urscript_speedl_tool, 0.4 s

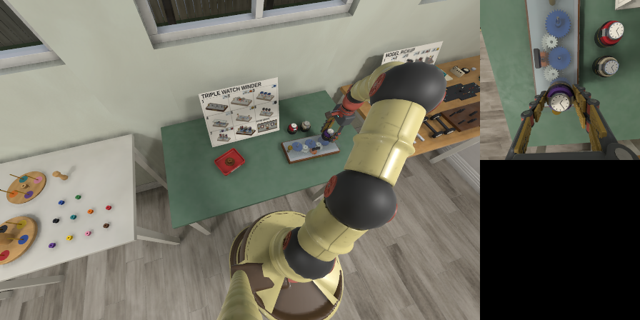R 475 782 574, 0 100 0, -24 0 97, 57. Base. Camera 887, 0 88 47, 100 0 0

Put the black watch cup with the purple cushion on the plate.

speedl(in_tool([-0.003, 0.000, 0.004, 0.00, 0.00, 0.00]), a=5)
rq_move(160)
set_base([0.000, 0.000, 0.000])
